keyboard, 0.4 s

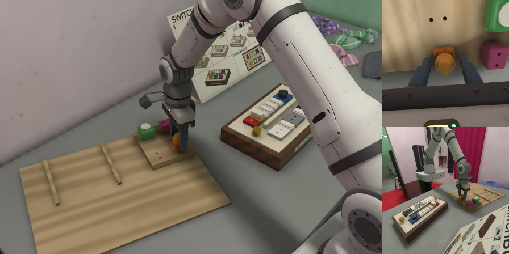R -40 728 864, 0 100 0, -43 0 90, 50. Base. Camera 788, -1 62 78, 100 1 0

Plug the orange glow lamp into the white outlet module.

> a1 f10
